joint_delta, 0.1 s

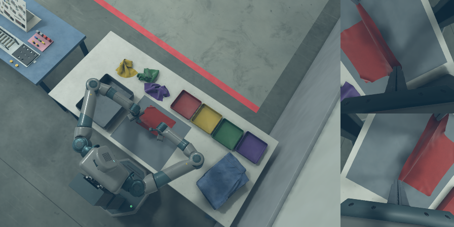R joints 92 33 -99 119 88 -82 -27, 508 -115 907, 0 1 -100, 92 39 0, 1. L joints 98 35 -106 120 89 -76 -26, 506 133 905, 0 0 -100, -94 35 0, 1. Torso joints 691. Base. Camera 52 -410 2976, 30 16 -94, 59 -81 5

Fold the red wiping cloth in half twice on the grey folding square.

R512495512455521488533501 L513493511459528487532501 B500500500
